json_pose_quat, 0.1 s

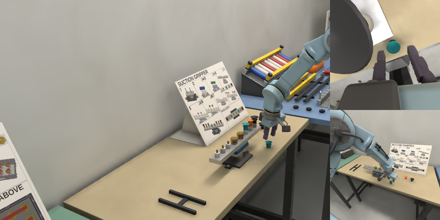R 562 -161 57, 17 -4 -98, -26 -97 0, 39. Base. Camera 28 1241 715, 56 -76 -34, -81 -58 -5
{"arm": {"position": [0.562, -0.161, 0.057], "rotation": [0.011, 0.987, -0.132, 0.088], "gripper": 0.039}, "base": [0.000, 0.000, 0.000]}

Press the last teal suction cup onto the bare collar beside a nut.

{"arm": {"position": [0.561, -0.160, 0.045], "rotation": [0.011, 0.987, -0.132, 0.087]}}
